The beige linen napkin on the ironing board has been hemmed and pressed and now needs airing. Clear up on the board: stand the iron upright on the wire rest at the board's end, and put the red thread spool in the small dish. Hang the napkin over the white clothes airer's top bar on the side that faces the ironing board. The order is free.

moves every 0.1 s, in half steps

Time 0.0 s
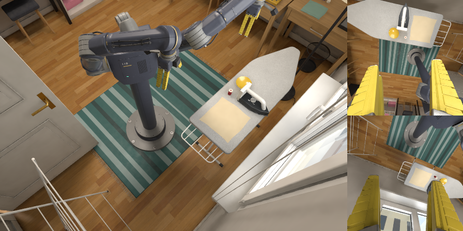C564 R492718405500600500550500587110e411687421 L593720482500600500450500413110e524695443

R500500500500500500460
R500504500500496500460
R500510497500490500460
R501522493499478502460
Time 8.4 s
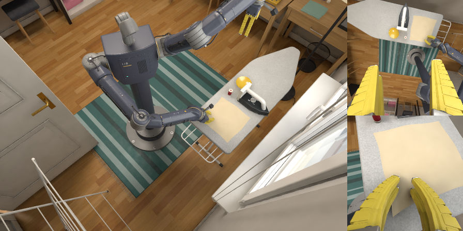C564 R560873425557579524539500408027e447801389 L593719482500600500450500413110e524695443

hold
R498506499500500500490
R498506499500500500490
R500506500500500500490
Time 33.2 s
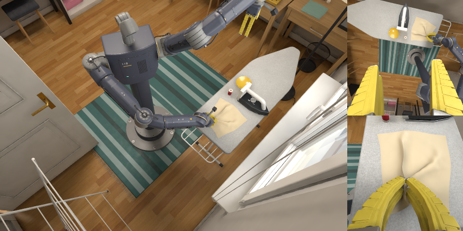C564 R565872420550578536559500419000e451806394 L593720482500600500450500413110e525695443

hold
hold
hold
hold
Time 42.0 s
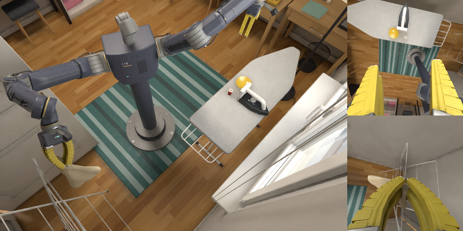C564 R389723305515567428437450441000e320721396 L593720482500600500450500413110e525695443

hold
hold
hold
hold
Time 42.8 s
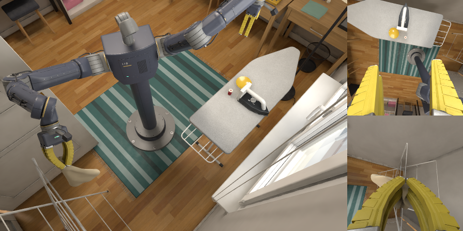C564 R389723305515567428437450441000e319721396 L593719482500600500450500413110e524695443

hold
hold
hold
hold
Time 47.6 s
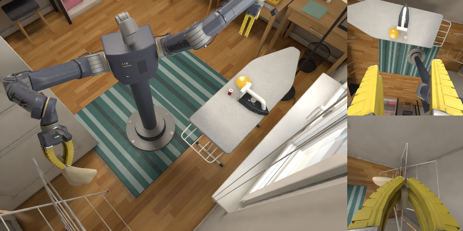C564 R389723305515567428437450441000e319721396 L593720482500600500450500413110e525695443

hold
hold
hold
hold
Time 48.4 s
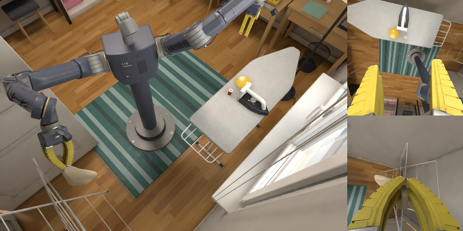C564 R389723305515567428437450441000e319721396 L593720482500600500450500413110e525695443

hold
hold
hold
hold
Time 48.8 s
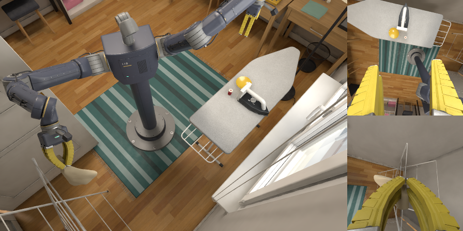C564 R389723305515567428437450441000e319721396 L593720482500600500450500413110e525695443

hold
hold
hold
hold
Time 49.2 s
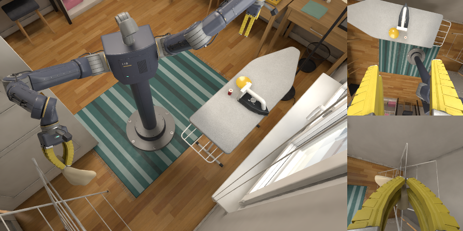C564 R389723305515567428437450441000e319721396 L593720482500600500450500413110e525695443

hold
hold
hold
hold
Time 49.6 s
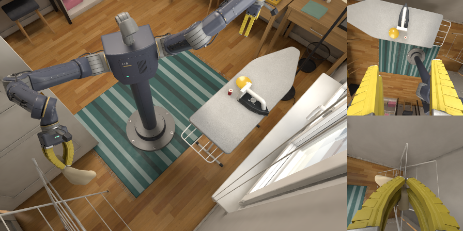C564 R389723305515567428437450441000e319721396 L593720482500600500450500413110e525695443

hold
hold
hold
hold
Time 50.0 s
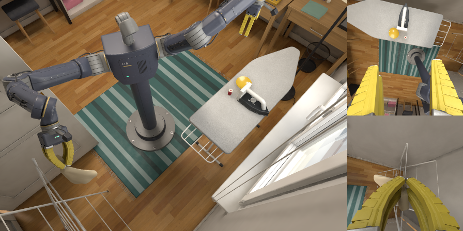C564 R389723305515567428437450441000e319721396 L593720482500600500450500413110e525695443

hold
hold
hold
hold
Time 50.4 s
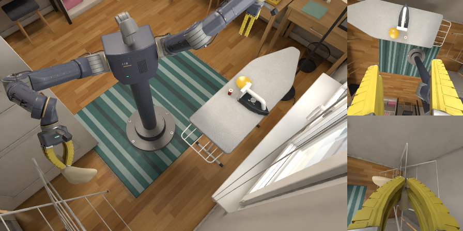C564 R389723305515567428437450441000e319721396 L593720482500600500450500413110e525695443

hold
hold
hold
hold
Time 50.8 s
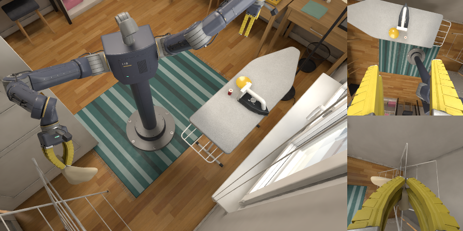C564 R389723305515567428437450441000e319721396 L593720482500600500450500413110e525695443

hold
hold
hold
hold
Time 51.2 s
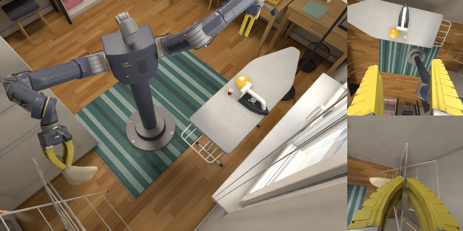C564 R389723305515567428437450441000e319721396 L593720482500600500450500413110e525695443

hold
hold
hold
hold
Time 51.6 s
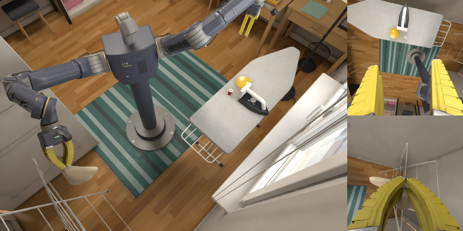C564 R389723305515567428437450441000e319721396 L593720482500600500450500413110e525695443

hold
hold
hold
hold
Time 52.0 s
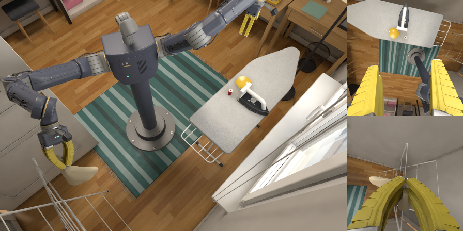C564 R389723305515567428437450441000e319721396 L593720482500600500450500413110e525695443

hold
hold
hold
hold
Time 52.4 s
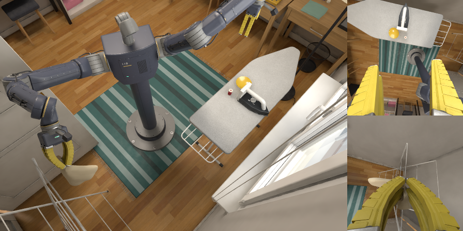C564 R389723305515567428437450441000e319721396 L593720482500600500450500413110e525695443

hold
hold
hold
hold
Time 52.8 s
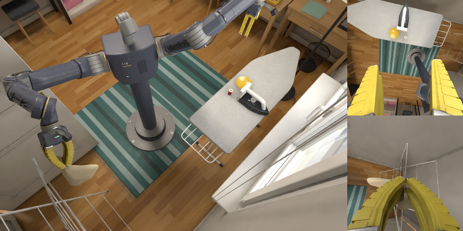C564 R389723305515567428437450441000e319721396 L593720482500600500450500413110e525695443

R497498497503506497500
R494494492502512494500
R491490487505520491500
R484486481509528489500
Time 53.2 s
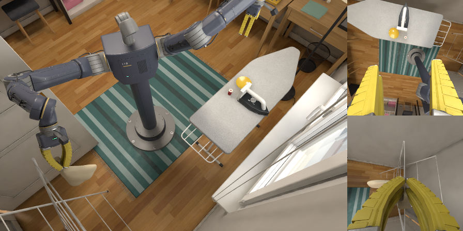C564 R387722303510569429428456447000e322719396 L593719482500600500450500413110e525695443

R481480476513534485500
R478478473513540482500
R475478473513542482500
R475478471513542482500
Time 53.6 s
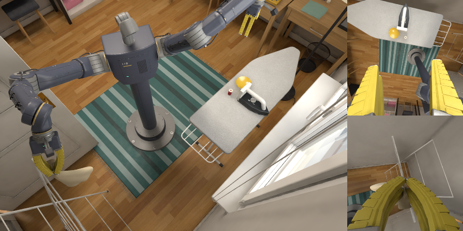C564 R382717297500576435410471466000e331714394 L593720482500600500450500413110e524695443

R475478471510544482500
R475480471509544484500
R469482468502542486500
R464486466496542489500
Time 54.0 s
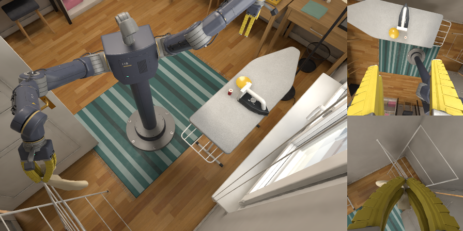C564 R376713290490579440401485496000e344710391 L593720482500600500450500413110e524695443

R458488463489544491500
R457490461484544491500
R453492459481544494500
R452492461481544494500
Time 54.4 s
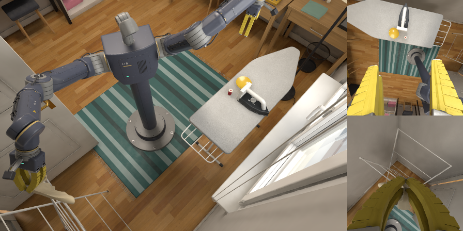C564 R366711282475574438405492529000e352710388 L593719482500600500450500413110e525695443

R455492461481544494500
R453496459481542494500
R454506458484538497500
R456520459489530498500
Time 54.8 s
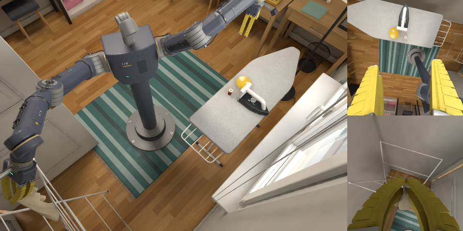C564 R356711273460569439417502556000e362714383 L593719482500600500450500413110e525695443

R460538463491518498500
R465556467494510500500
R474570478
R491580489499504502500
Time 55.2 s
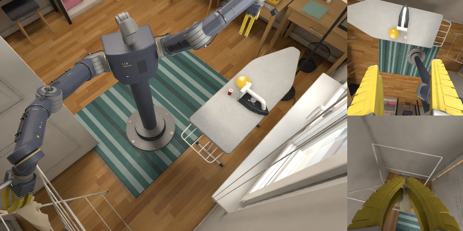C564 R350722268456567440421504562000e359721379 L593719482500600500450500413110e524695443

R502584501
R509586511500502500500
R517580517503504500500
R526568522503504500500
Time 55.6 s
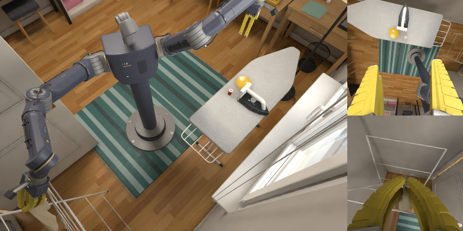C564 R353742270453566441423503564000e345725380 L593719482500600500450500413110e525695443

R536554531502504501500
R540540540502504501500
R547530546501504498500
R550524549503506500500
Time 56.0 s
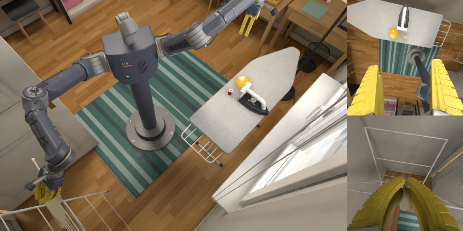C564 R362750279451566442425503566000e340725381 L593720482500600500450500413110e525695443

R550526549503506500500
R550530546502506501500
R546536542502506501500
R541542538503506500500
